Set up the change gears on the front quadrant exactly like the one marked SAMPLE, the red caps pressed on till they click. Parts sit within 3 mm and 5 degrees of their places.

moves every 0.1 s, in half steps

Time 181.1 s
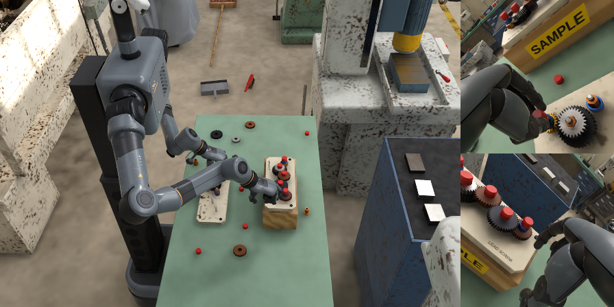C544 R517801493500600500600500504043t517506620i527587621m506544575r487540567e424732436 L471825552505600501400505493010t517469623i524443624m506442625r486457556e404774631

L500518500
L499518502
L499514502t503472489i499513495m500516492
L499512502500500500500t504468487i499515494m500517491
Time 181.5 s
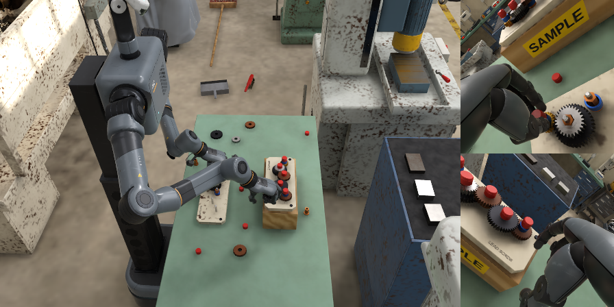C544 R517801493500600500600500504043t517506620i527587621m506544575r487540567e424732436 L471827552505600500400505493010t517469623i524444624m506442624r486457556e404774631

L500506500t504465484i499516493m500519490
L500502500t504463483i499517492m500520489
hold
hold
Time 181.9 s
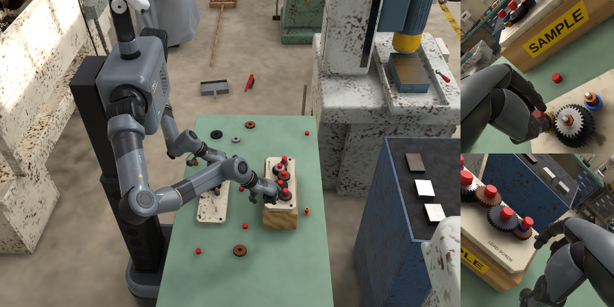C544 R517801493500600500600500504043t517506620i527587621m506544575r487540567e424732436 L471827552505600500400505493009t517469623i524445624m506442624r486457556e404774631

L499502502t503472489i499512495m500515492
L499500502t501490498i500504499m500506498
Lt500501500i500499500m500499500
L499498502t500501500i500499500m500499500
L500496500t500501499i500499499m500498499
L500492500t500501499i500499499m500498499
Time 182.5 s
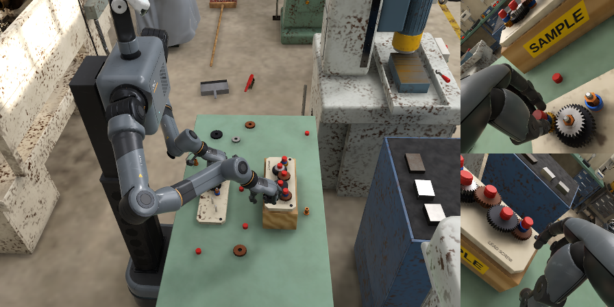C544 R517801493500600500600500504043t517506620i527587621m506544575r487540567e424732436 L471827552505600501400505493015t517472623i524442624m506440625r486457556e404774631

L500478500t500504500i501493500m500493500r500501502
L500462504500506500500t500510500i501485500m500486500r500501505
L514446519500518500500m500488500r500501505e514492534
L527440538502528501500t500504500i501491500m500493500r500501505e525484558
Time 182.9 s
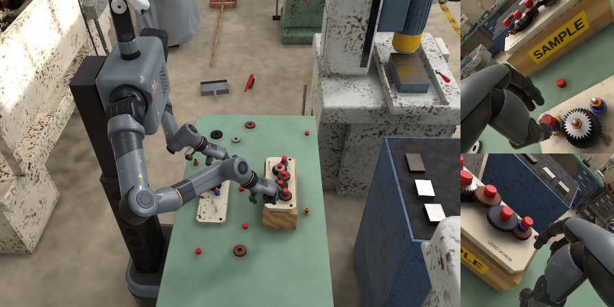C544 R517801493500600500600500504043t517506620i527587621m506544575r487540567e424732436 L472819554505600500400505499035t517480623i526430624m506428624r487458560e405773634

L542454559502532501500r500501505e532474579
L554474573502534501500i500499501r500501505
L558490579499536502500
L557496581499536502500
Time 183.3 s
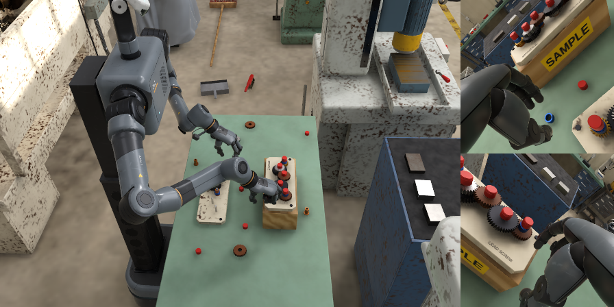C544 R517801493500600500600500504043t517506620i527587621m506544575r487540567e424732436 L483812568504600500403504524037t517480623i526426625m506426624r487459566e412765652

L553498585502536501500
L545498589502534501500e537410592
L530500593500534500500
L516500596500534500500
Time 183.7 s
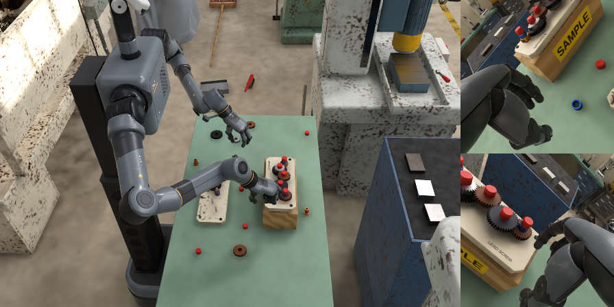C544 R517801493500600500600500504043t517506620i527587621m506544575r487540567e424732436 L492812587504600500413503549037t517480623i526427625m506426624r487459566e419746672

L494500595500536500500
L475500594499536502500
L457502591501534503500
L448502587502534501500
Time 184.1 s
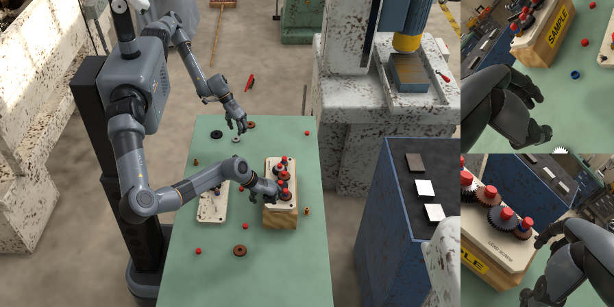C544 R517801493500600500600500504043t517506620i527587621m506544575r487540567e424732436 L488812607503600499429503570037t517480623i526427625m506426624r487459566e420720683

L441502582502534501500
L440502581501536503500
L439502578501536503500
L440502579501534503500
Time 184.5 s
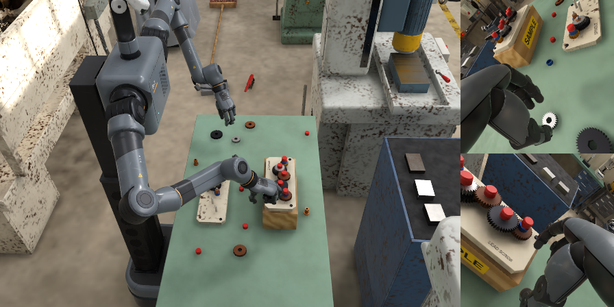C544 R517801493500600500600500504043t517506620i527587621m506544575r487540567e424732436 L475812625502600500450501587037t517480623i526427625m506426624r487459566e421698685

L439502578501534503500
L439500578501534503500
L445500568499530502500
L455504555499526502500
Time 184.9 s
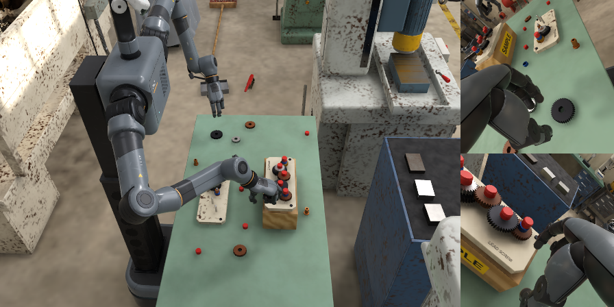C544 R517801493500600500600500504043t517506620i527587621m506544575r487540567e424732436 L463813641501600499473501596037t517480623i526427625m506426624r487459566e423687683

L468506539501518503500
L481506524501512503500
L491504511
hold
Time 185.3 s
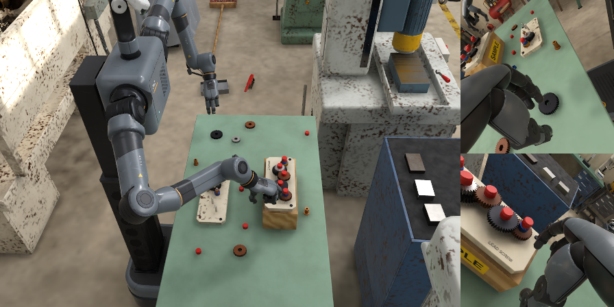C544 R517801493500600500600500504043t517506620i527587621m506544575r487540567e424732436 L458814647500600500483501598037t517480623i526427625m506426624r487459566e423686682

hold
hold
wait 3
L503500499
hold
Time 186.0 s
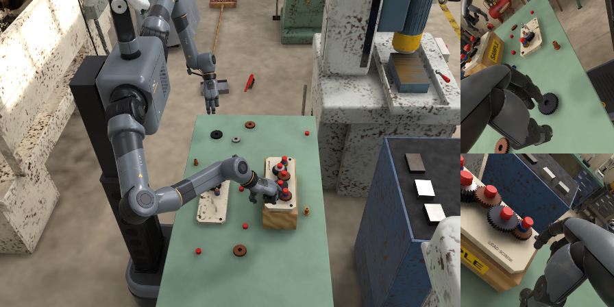C544 R517801493500600500600500504043t517506620i527587621m506544575r487540567e424732436 L459814647500600500482500598037t517480623i526427625m506426624r487459566e423686682

hold
hold
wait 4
Le494502499
Le488504502
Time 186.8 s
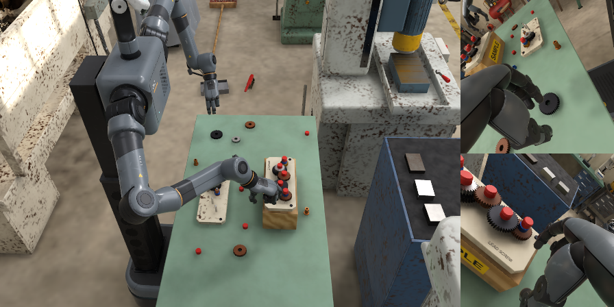C544 R517801493500600500600500504043t517506620i527587621m506544575r487540567e424732436 L459814646500600500482500598037t517480623i526427625m506426624r487459566e423687683

Le484506502
Le481508503
Le479512504
Le472516505
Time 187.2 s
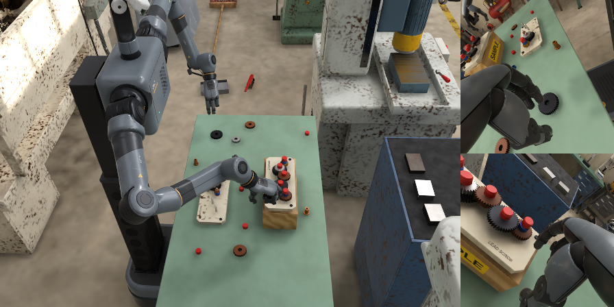C544 R517801493500600500600500504043t517506620i527587621m506544575r487540567e424732436 L459814646500600500482500598037t517480623i526427625m506426624r487459566e419689683

Le467522506
Le463522506
L497500497e464522504
L495498481500494500500e469518502
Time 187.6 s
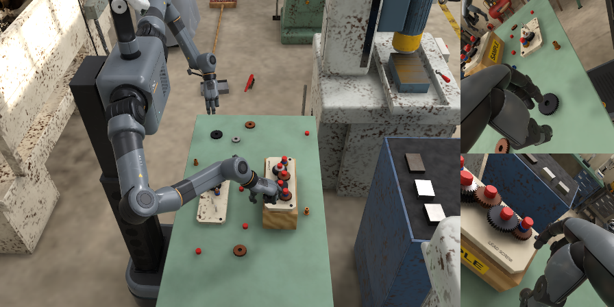C544 R517801493500600500600500504043t517506620i527587621m506544575r487540567e424732436 L459814646500600500482500598037t517480623i526427625m506426624r487459566e411693684

L490500461500486500500
L485498433500478500500
L480498409500470500500
L478498397501466498500
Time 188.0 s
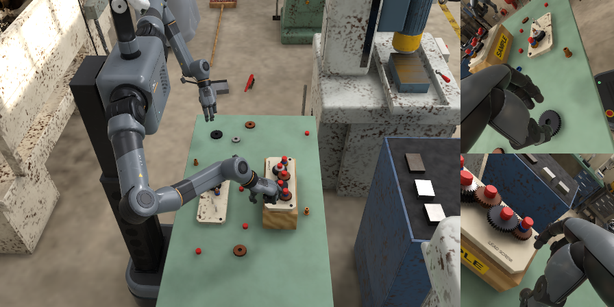C544 R517801493500600500600500504043t517506620i527587621m506544575r487540567e424732436 L455814630500600500464500593037t517480623i526427625m506426624r487459566e407695684

L476498397499466497500
L475498396498464499500
L474500393500464500500
L475500394500464500500
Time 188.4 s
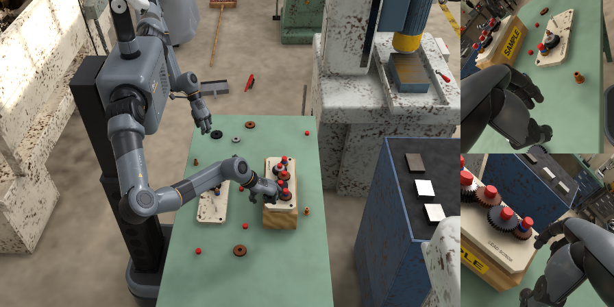C544 R517801493500600500600500504043t517506620i527587621m506544575r487540567e424732436 L450814608500600500440500580037t517480623i526427625m506426624r487459566e402705684

L477500395498466499500
L476508397498466499500
L476518403500466500500
L481534422500470500500
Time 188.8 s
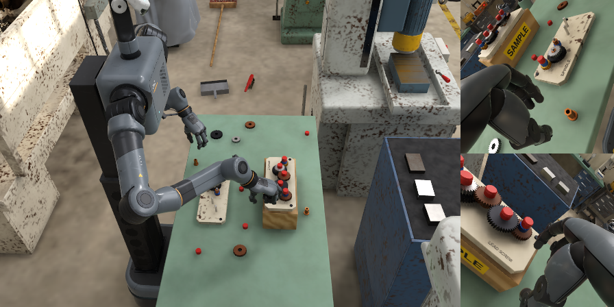C544 R517801493500600500600500504043t517506620i527587621m506544575r487540567e424732436 L445817586500600500422500563037t517480623i526427625m506426624r487459566e389730675

L490546448500476500500
L494544473500482500500
L498532490500488500500
L500518500
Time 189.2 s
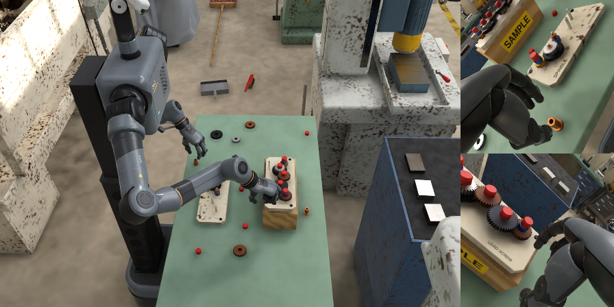C544 R517801493500600500600500504043t517506620i527587621m506544575r487540567e424732436 L444825581500600501415500553037t517480623i526427625m506426624r487459566e380742664

hold
hold
hold
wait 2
Lt499503501i500496501m500504498
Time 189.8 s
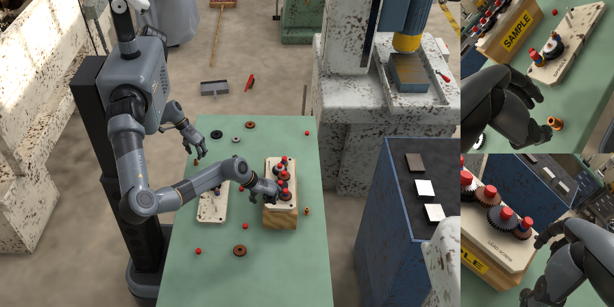C544 R517801493500600500600500504043t517506620i527587621m506544575r487540567e424732436 L444825581501600500415500553037t517480623i526427625m506426624r487459566e379742664

Lt499513502i501485502m500516488
Lt499524501i502475501m500528468
Lt500527498i502475498m500524459
Lt501521497i502483497m500513465
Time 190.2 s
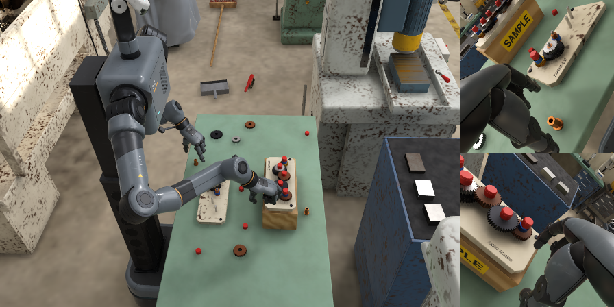C544 R517801493500600500600500504043t517506620i527587621m506544575r487540567e424732436 L444825581501600500415500553061t516505624i528401626m506455588r487459566e379742664

Lm500503485
Lm500501494
Lm500500497
hold
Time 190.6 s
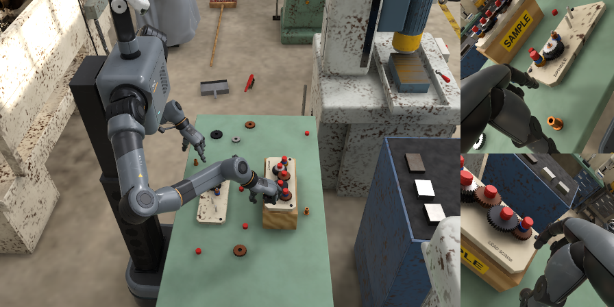C544 R517801493500600500600500504043t517506620i527587621m506544575r487540567e424732436 L444825581501600500415500553071t517513622i529395624m506456577r487459566e379742664

hold
Lm500500499
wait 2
L500502500500498500500t499493502i499507501
L500506500500494500500t500488502i499513501
L500508500500492500500t500485501i499514499
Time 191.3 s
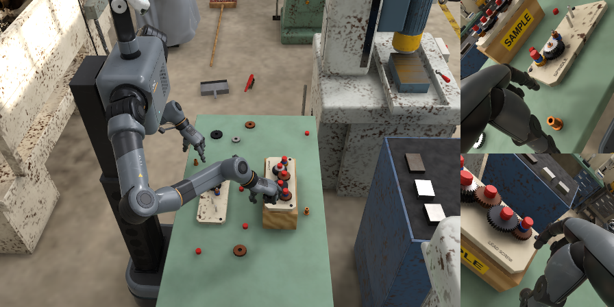C544 R517801493500600500600500504043t517506620i527587621m506544575r487540567e424732436 L444825581501600500415500552066t517510623i529399625m506456575r487459566e379743663

L500508500500494500500i499512495
L499508502500494500500t500494500i499512487
L501510503500494500500i499512486
L499510502500492500500t499513498i499510490
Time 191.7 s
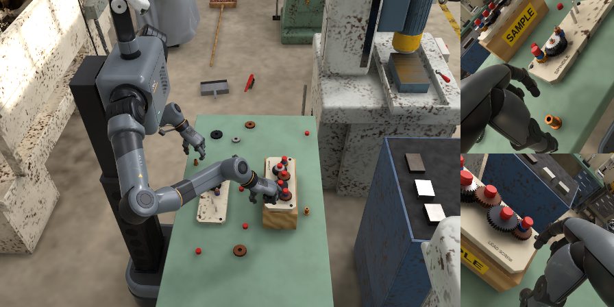C544 R517801493500600500600500504043t517506620i527587621m506544575r487540567e424732436 L444827581500600500412500547042t517496624i527420613m506456575r487459566e377744660

L500508500500492500500t500513499i499510496
L500508500500494500500t500503500i500500501
L502508501500494500500t501482500i500501500m500500499r500500499
L502510501500492500500t500498500i500503499m500499500r500501500
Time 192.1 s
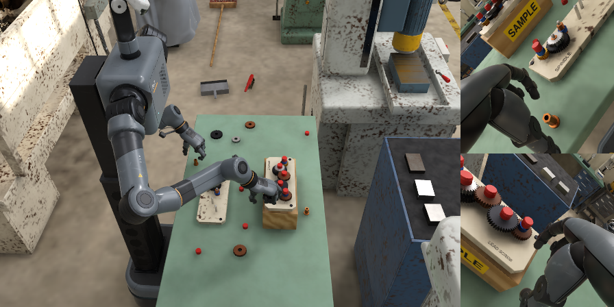C544 R517801493500600500600500504043t517506620i527587621m506544575r487540567e424732436 L444829582500600500409500542045t517502624i526426611m506456575r487459566e374745658

L499514502500490500500t500498499i499507498m500500501
L499522502500490500500t500500497m500500501r500500501
L500530500500492500500t500491492
L500532500t500489487
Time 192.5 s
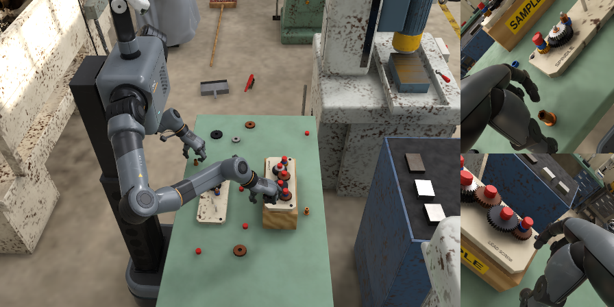C544 R517801493500600500600500504043t517506620i527587621m506544575r487540567e424732436 L444834582500600500407500536035t517496622i526432609m506456575r487460567e372747654

L500528500t500487486
L500518500t500489490
Lt500489495
Li500502500
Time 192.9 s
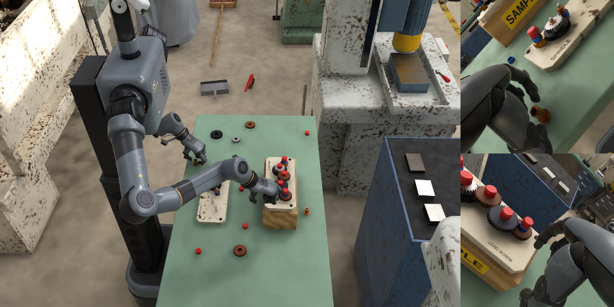C544 R517801493500600500600500504043t517506620i527587621m506544575r487540567e424732436 L444838582500600500407500536022t517482608i526433609m506456575r487460567e372748652

Lt501493498i499510496m500500497r500500498
Lt500501500i500499500m500500499r500501500
Lt500499500i500499500r500501500
Li501494502m500500501r500500501
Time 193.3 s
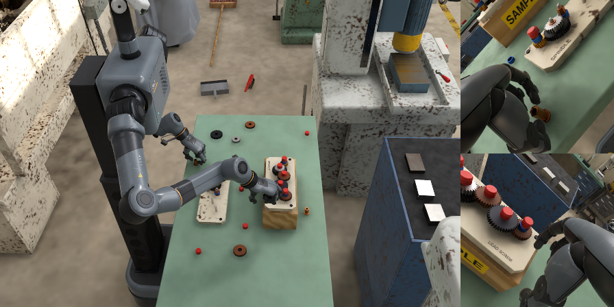C544 R517801493500600500600500504043t517506620i527587621m506544575r487540567e424732436 L444838582500600500407500536015t517477607i526435608m506456574r487460566e372748652

L499500502m500500501
hold
hold
hold
L500498500t500496500i500504500
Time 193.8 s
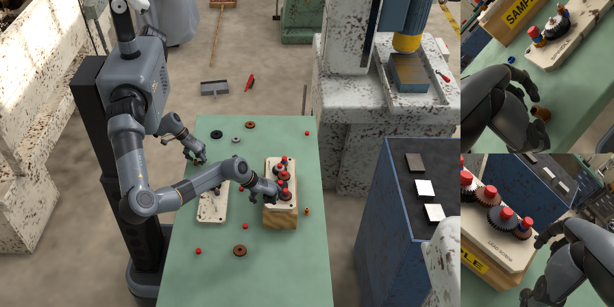C544 R517801493500600500600500504043t517506620i527587621m506544575r487540567e424732436 L444838582500600500407500536015t517475607i526432609m506456575r487460567e372748652

hold
Li500504500
L499500502t500497500i500504500
Li500504500
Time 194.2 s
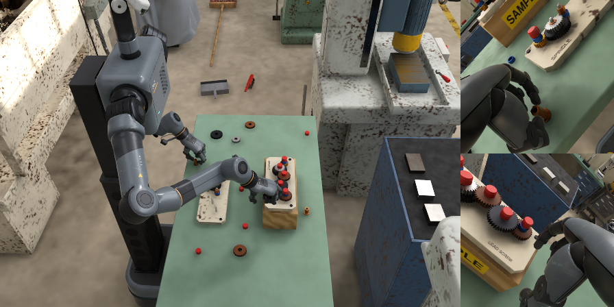C544 R517801493500600500600500504043t517506620i527587621m506544575r487540567e424732436 L444838582500600500407500536008t518471607i525438609m506456575r487460567e372748652

Lt500498500i500504500
Lt500498500i500505500
Lt500497500i500504500
L500498500i500502500
